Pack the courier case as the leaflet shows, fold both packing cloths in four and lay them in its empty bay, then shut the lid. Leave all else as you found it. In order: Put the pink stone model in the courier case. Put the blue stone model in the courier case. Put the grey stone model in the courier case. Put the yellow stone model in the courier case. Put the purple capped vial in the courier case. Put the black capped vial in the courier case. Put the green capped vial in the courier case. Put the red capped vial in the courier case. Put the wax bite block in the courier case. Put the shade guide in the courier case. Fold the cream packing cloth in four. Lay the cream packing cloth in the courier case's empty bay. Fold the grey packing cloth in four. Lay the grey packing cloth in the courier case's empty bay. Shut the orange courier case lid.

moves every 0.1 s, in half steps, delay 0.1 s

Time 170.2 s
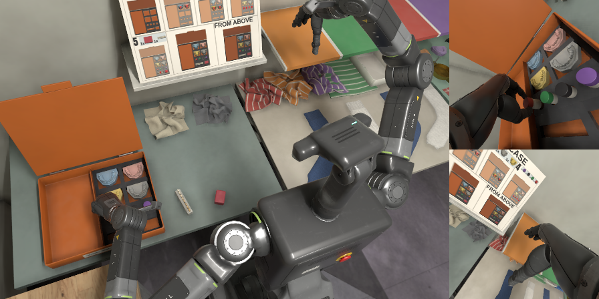C559 R568648435500600500465500594096t515488623i521606624m504606625r487607622l472604602e637650407 L421758338463592489554512417011t516471625i516437625m507455562r490457556l478458551e459705244

hold
hold
hold
L504502502
L506506502
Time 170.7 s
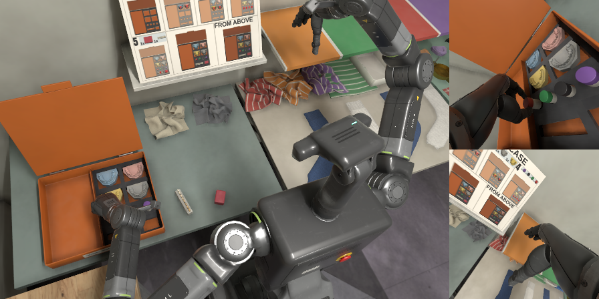C559 R568648435500600500465500594096t515488623i521606624m504606625r487607622l472604602e637650407 L421758338464593488554510416011t516471625i516437625m507455562r490457556l478458551e458704245

L504508502
L502512502
L500514500
L502516500
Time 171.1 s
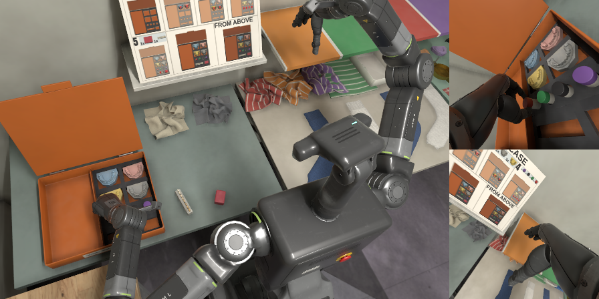C559 R568648435500600500465500594096t515488623i521606624m504606625r487607622l472604602e637650407 L421760338464593488554510416010t513471624i515436625m507455562r490457556l478458551e458704245

L502514500t505483495
hold
Lt507484495
hold
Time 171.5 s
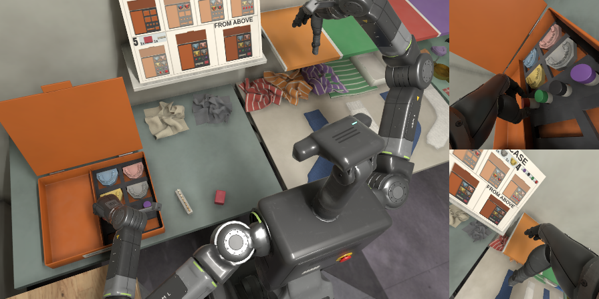C559 R568648435500600500465500594096t515488623i521606624m504606625r487607622l472604602e636650407 L421762338464593488554510416009t511470624i516436625m507455562r490457556l478458551e458704246

L504502500
L502496500t508483495
L502492498
L504492500498500506500e502506498
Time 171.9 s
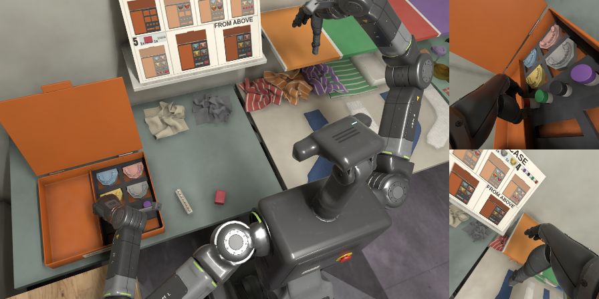C559 R568648435500600500465500594096t515488623i521606624m504606625r487607622l472604602e636650407 L421761338464593488554510416010t514471624i516436625m507455562r490457556l478458551e458704246

L504492502495500512500
L504492502495500514500
L504492502495500516500t500488497i501511497
L504494502493500518500t498493498i500507498
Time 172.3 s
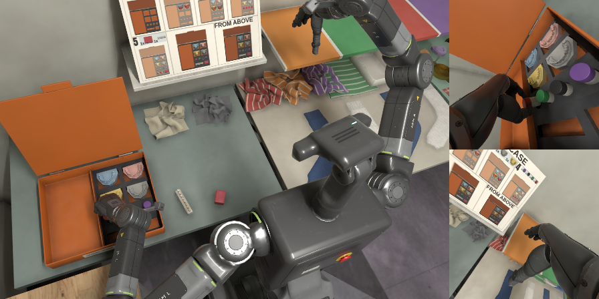C559 R568648435500600500465500594096t515488623i521606624m504606625r487607622l472604602e637650407 L421760338457589485553512416010t519471624i516437625m507455562r490457556l478458551e457705246

L504494502493500518500
L504494502497500512500m500500501
hold
hold
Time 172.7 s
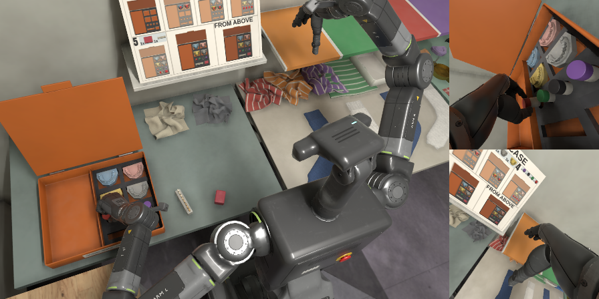C559 R568648435500600500465500594096t515488623i521606624m504606625r487607622l472604602e637650407 L422759338448584483552514416011t517471624i515436625m507455563r490457556l478458551e455704248

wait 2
L502500502496500500500
L504500502492500499500
L506500504490500499500
L506500502490500499500
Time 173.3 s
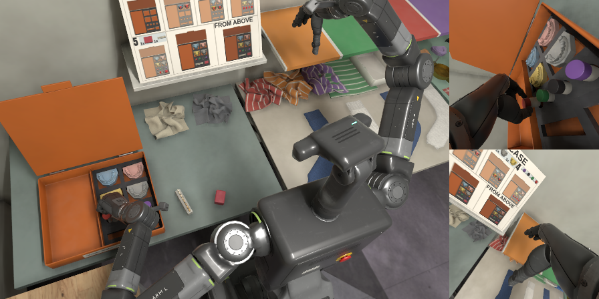C559 R568648435500600500465500594096t515488623i521606624m504606625r487607622l472604602e637650407 L422759338449583480552512415011t517471624i515436625m507455563r490457556l478458551e454703249

L504500502490502501500
L504500502490502501500
L506500502492500499500
L506500502492500499500
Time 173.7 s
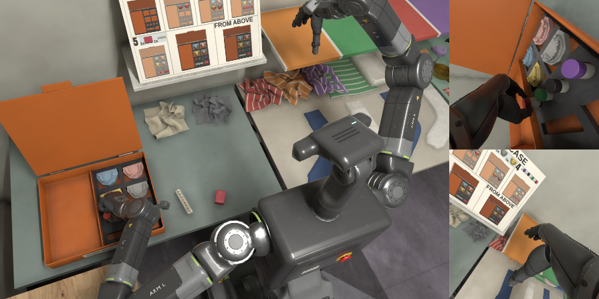C559 R568648435500600500465500594096t515488623i521606624m504606625r487607622l472604602e637650407 L422760338448582475551506414011t517471624i515436625m507455563r490457556l478458551e452702253

Lt498493499i501508498l501501501
hold
hold
hold
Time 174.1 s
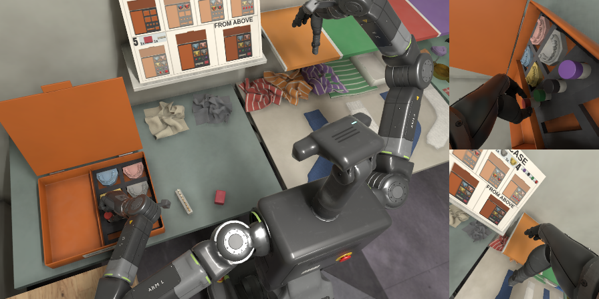C559 R568648435500600500465501594096t515488623i521606624m504606625r487607622l472604602e637650407 L423760338448581472551503414011t515471625i515436625m507455563r490457556l478459551e450701254

Lt501492498
hold
L502498500
hold
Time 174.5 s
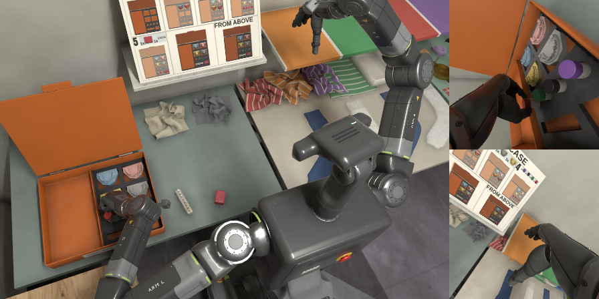C559 R568648435500600500465500594096t515488623i521606624m504606625r487607622l472604602e637650407 L423760338448581472551503414011t515471625i515436625m507455563r490457556l478459552e450701254

hold
L500500500
L500502502
L500502502
L500502504e493490508
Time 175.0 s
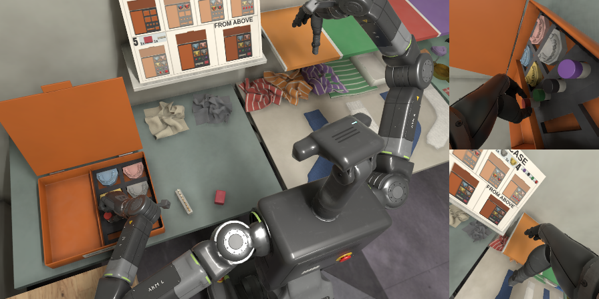C559 R568648435500600500465500594096t515488623i521606624m504606625r487607622l472604602e637650407 L423761338448581472551503414011t515471625i515436625m507455563r490457556l478459552e450701254

L498502502
L498502502
L498500500
L498502500
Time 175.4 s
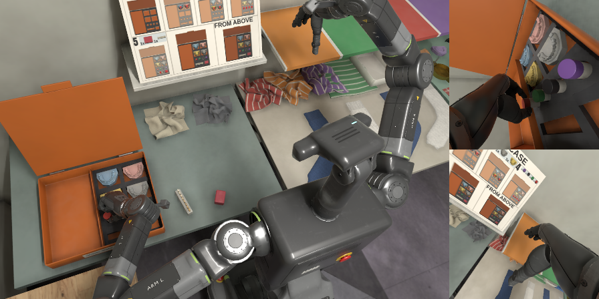C559 R568648435500600500465500594096t515488623i521606624m504606625r487607622l472604602e637650407 L422761339448581472551503414011t514471625i515436625m507455563r490457556l478459552e449700255

L498504500
L498506500
L500504500t502493498
L502504500t503493498
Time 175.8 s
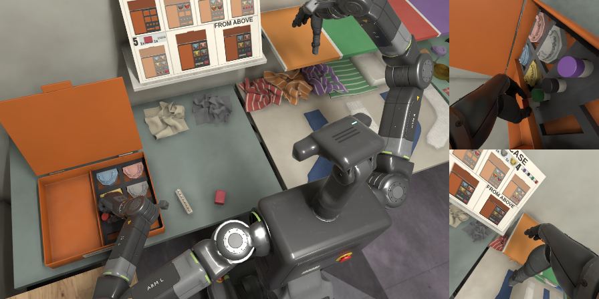C559 R568648435500600500465500594096t515488623i521606624m504606625r487607622l472604602e636650407 L421762338448581472551503414009t514470624i515437625m507455563r490457556l478459552e449700255

L502502500t501494499i501506499l500499500
Lt501495499i501505499l500499499
Lt499502502i499498502m500502511r500502510l501502508
Lt499502502i499498502l501503508
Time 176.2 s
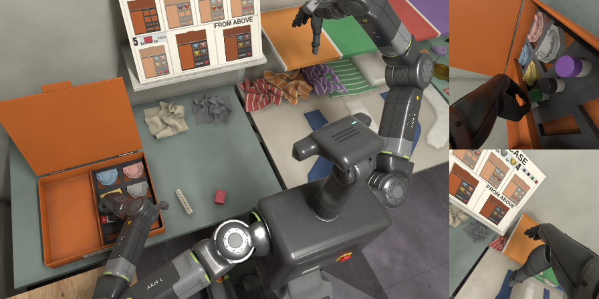C559 R568648435500600500465501594096t515488623i521606624m504606625r487607622l472604602e637650407 L421763338448581472551503414000t516461622i517446623m507455563r490458556l478458551e449700255

Lt499501502i499498502
Lt499497501i500503501
Lt500495500i501504500
L502496502t500504500i500496500
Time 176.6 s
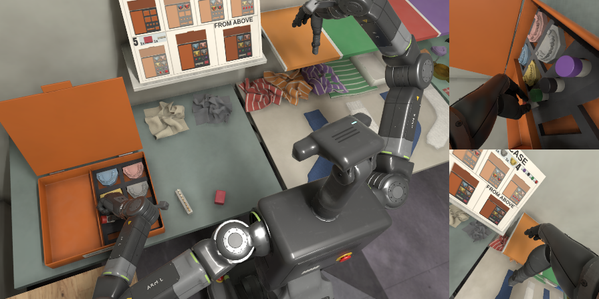C559 R568648435500600500465500594096t515488623i521606624m504606625r487607622l472604602e637650407 L421763338448581472551503414000t515462625i516444626m507457574r490459566l479461559e449700255

L504488502t500511500i499489500
L506478502t500517500i498483500
L504474500t500518500i499482500
L502476500500500498500t500515500i499485500
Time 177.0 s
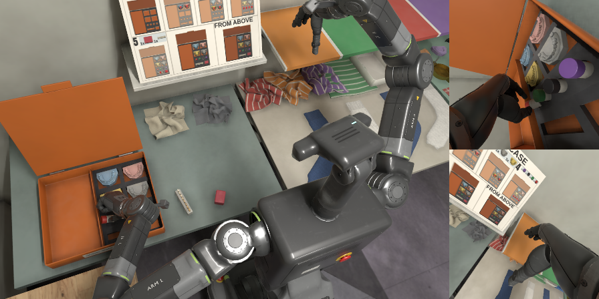C559 R568648435500600500465501594096t515488623i521606624m504606625r487607622l472604602e637650407 L422760339448581472551503414013t515473625i515433626m507457574r490459566l479461559e450700255

L500482498505502488500i500491500
L498486498507504480500
L494488496512504475500
L494490496514506471500
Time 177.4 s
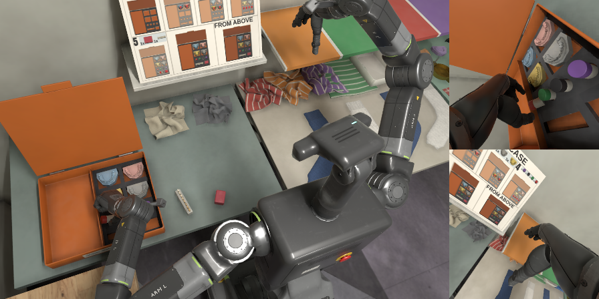C559 R568648435500600500465501594096t515488623i521606624m504606625r487607622l472604602e637650407 L422757338456587476549501413031t515485625i515421626m507457574r490459566l479461559e452701251

L494492496514506469500e524510472
L494492498514506469500e517510481
L492492497514506469500e513506485
L492494495514506469500e511504487
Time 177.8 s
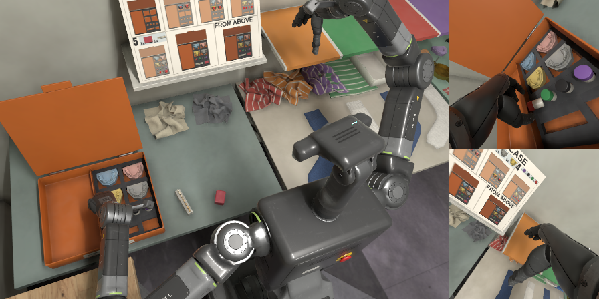C559 R568648435500600500465500594096t515488623i521606624m504606625r487607622l472604602e637650407 L421756338477596487546499411031t515486625i515421626m507457574r490459566l479461559e457702246

L492494493514506469500
L492494495514506469500
L492494495514506469500
L492494495514506469500
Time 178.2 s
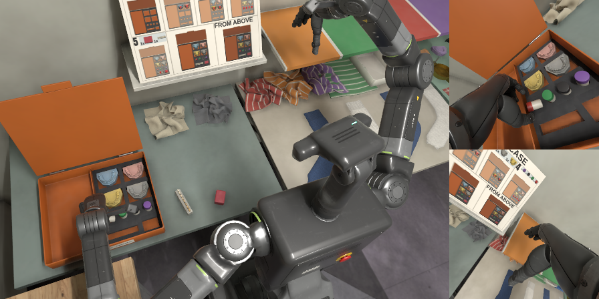C559 R568648435500600500465500594096t515488623i521606624m504606625r487607622l472604602e637650407 L420756337499600498541498409031t515486625i515421626m507457574r490459566l479461559e459703244

L494494496514506469500
L494496496512506469500
L492496497512506469500e491518513
L494496498512504471500
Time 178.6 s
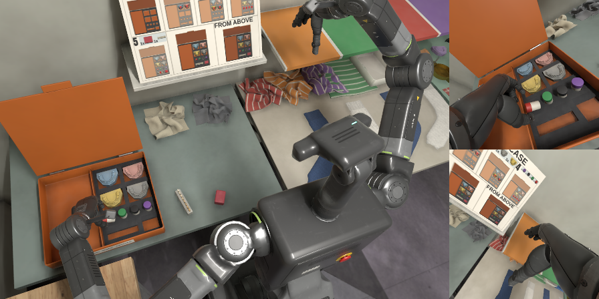C559 R568648435500600500465500594096t515488623i521606624m504606625r487607622l472604602e637650407 L419755336522597507537499407031t515486625i515421626m507457574r490459566l479461559e458704245

L496496500509502483500
hold
hold
hold
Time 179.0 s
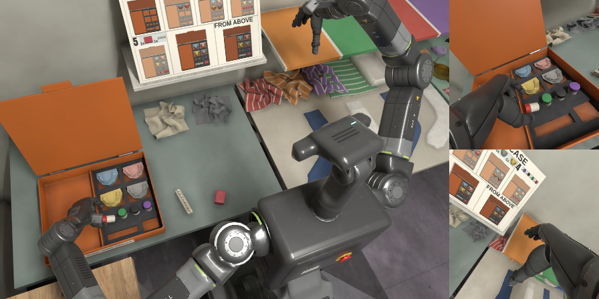C559 R568648435500600500465500594096t515488623i521606624m504606625r487607622l472604602e637650407 L418754336532594512535500406031t515486625i515421626m507457574r490459566l479461559e457706247

L496508500502500494500
L490518499505500486500
L490522499505500482500
L492522499505500482500
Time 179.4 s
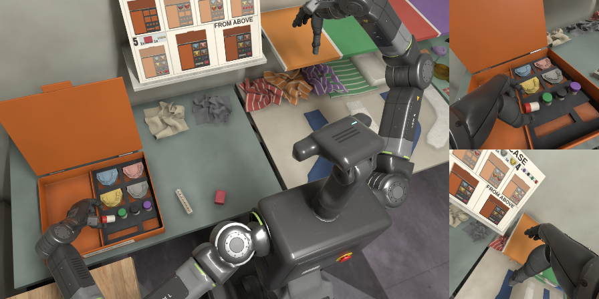C559 R568648435500600500465500594096t515488623i521606624m504606625r487607622l472604602e637650407 L417757336538591514535500406031t515486625i515421626m507457574r490459566l479461559e456707248

L494518502
L498516502
L502512502
L502512500500500500500
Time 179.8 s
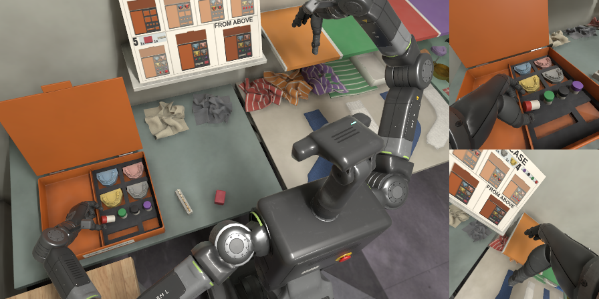C559 R568648435500600500465500594096t515488623i521606624m504606625r487607622l472604602e637650407 L416761336544589516535499406031t515486625i515421626m507457574r490459566l479461559e454708250

L502512500
L502512500
hold
hold
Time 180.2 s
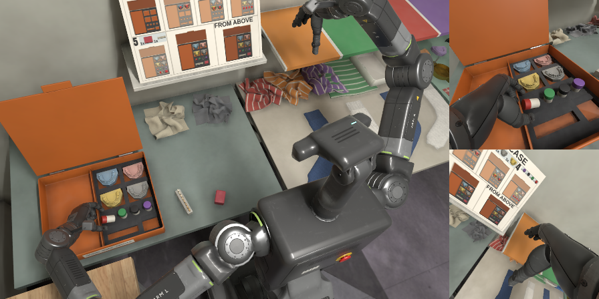C559 R568648435500600500465500594096t515488623i521606624m504606625r487607622l472604602e637650407 L416764336544588516535499406031t515486625i515421626m507457574r490459566l479461559e454708251

hold
L502498500t500493500i500506500
hold
Li500506500
Lt500495500i500507500
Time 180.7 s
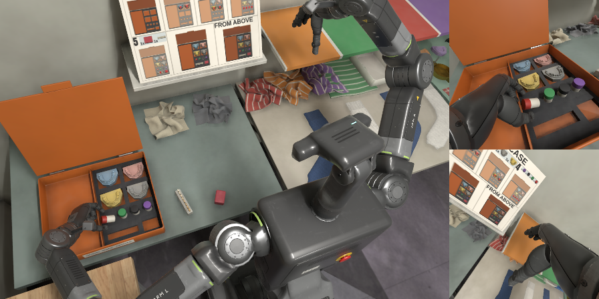C559 R568648435500600500465500594096t515488623i521606624m504606625r487607622l472604602e637650407 L416764336544588516535499406025t515481625i515425626m507457574r490459566l479461559e454708251

Lt500495500i500507500
Li500507500
Lt500495500i500507500
Lt500495500i500507500
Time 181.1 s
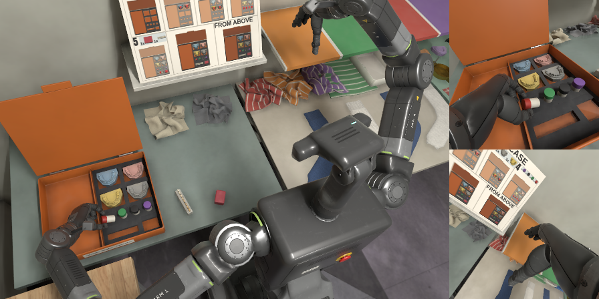C559 R568648435500600500465500594096t515488623i521606624m504606625r487607622l472604602e637650407 L416764336544588516535499406015t515475625i515433626m507457574r490459566l479461559e454708251

Lt500494500i501507500
Lt500498499i501504499
Lt500493498i501509497m500500499r500500499l500500499
Lt501487496i502514495m500500497r500500497l500500497
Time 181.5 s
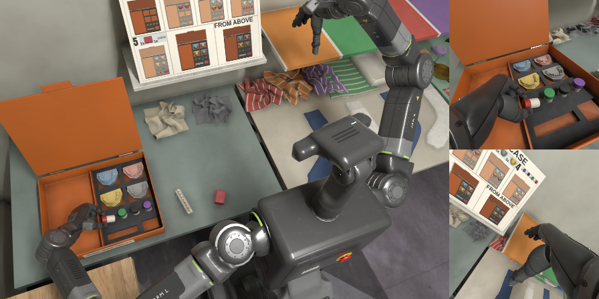C559 R568648435500600500465500594096t515488623i521606624m504606625r487607622l472604602e637650407 L416764336544588516535499406011t515473625i515437627m507457574r490459566l479461559e454708251

Lt501484495i502515494l501500497
Li502515495m500500497r500500497
Lt501484496m500500497r500500497l501499497
Lm500500497
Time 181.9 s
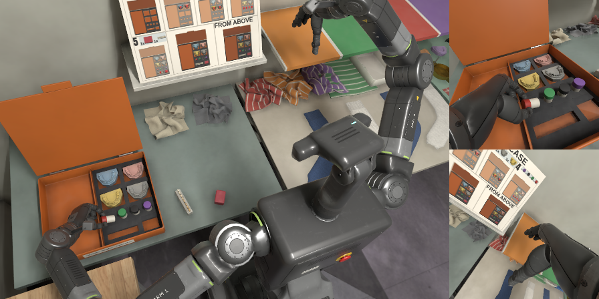C559 R568648435500600500465501594096t515488623i521606624m504606625r487607622l472604602e637650407 L416764336544588516535499406009t515472624i515439625m507457571r490460563l479461557e454708251

Lm500500497r500500497
Lm500500497r500499497l500500498
hold
L504494502500500502500m500500497r500499497l500499498
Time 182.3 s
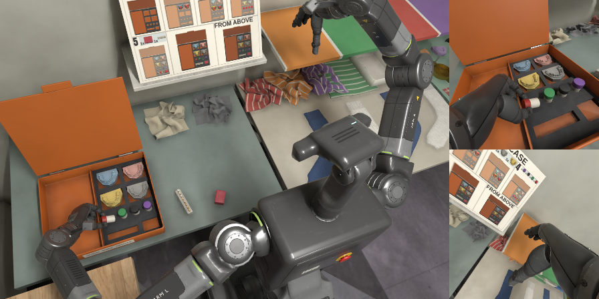C559 R568648435500600500465500594096t515488623i521606624m504606625r487607622l472604602e637650407 L416764336544588516535499406009t515472624i515438626m507456568r490459560l479460554e454708251

L506484502498500506500
L508478503495500510500i503516495m500500497r500499498
L510478503495500514500m500499498l500499499
L510482501493500520500
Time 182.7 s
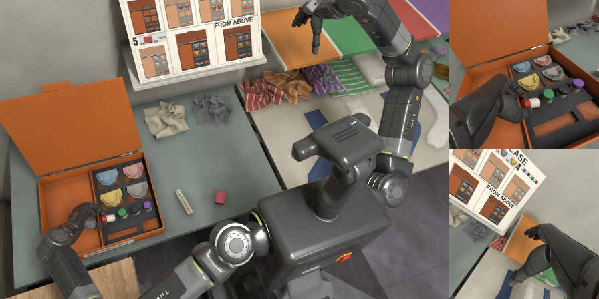C559 R568648435500600500465501594096t515488623i521606624m504606625r487607622l472604602e637650407 L417762336540590515535499406009t515472624i515438626m507456565r490458557l479459552e455707249

L512484499490500525500
L514486499490500529500
L514486499490500531500
L514488497490500531500e517492481
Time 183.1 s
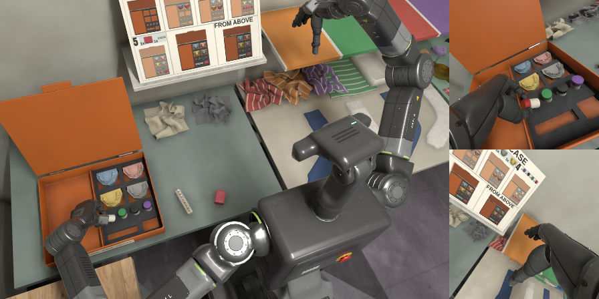C559 R568648435500600500465501594096t515488623i521606624m504606625r487607622l472604602e637650407 L418759336524597509535499406009t515472624i516438626m507455563r490458557l478458551e458705246

L514490497488502531500e513494485
L512492499488500531500
L512494499488500531500
L514494497490500529500
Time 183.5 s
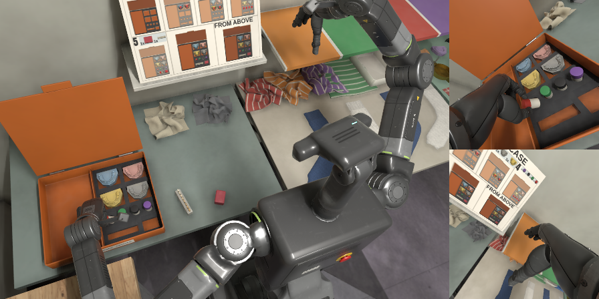C559 R568648435500600500465500594096t515488623i521606624m504606625r487607622l472604602e637650407 L420758334501600500535500406009t515472624i516438626m507455563r490458556l478458551e461702242

L514496497490500529500
L514500497488500531500t503485496r500499499
L512502497488500531500e504506496
L512504495488500531500
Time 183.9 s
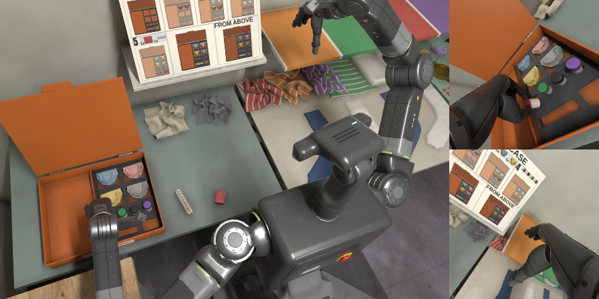C559 R568648435500600500465500594096t515488623i521606624m504606625r487607622l472604602e637650407 L422757333479597492535500406009t515472624i516438626m507455563r490458556l478458551e462700240

L512504495488500531500
L512504495488500531500
L512504495488500531500
L508502497492502526500
